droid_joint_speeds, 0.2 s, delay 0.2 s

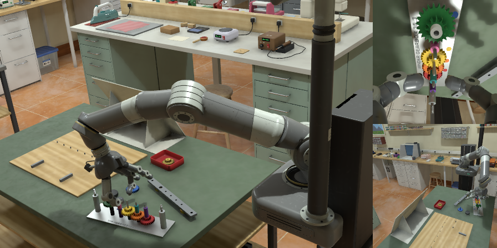R joints -50 57 -38 68 -1 103 55, 570 302 97, -32 -13 -94, 25 -97 4, 31, tips 0 -28 158, 30 121 160, 0 25 160, -30 118 163. Torso joints 782. Base. Camera -591 1182 1042, 63 -65 -43, -74 -66 -8

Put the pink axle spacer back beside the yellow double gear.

[0.00, 0.00, 0.00, 0.00, 0.00, 0.00, 0.00, 0.80, 0.000, 0.000, 0.000, 0.000, 0.005, -0.006, 0.000, 0.000, 0.000, 0.000, 0.002, -0.007, 0.000, 0.000, 0.000, 0.00]
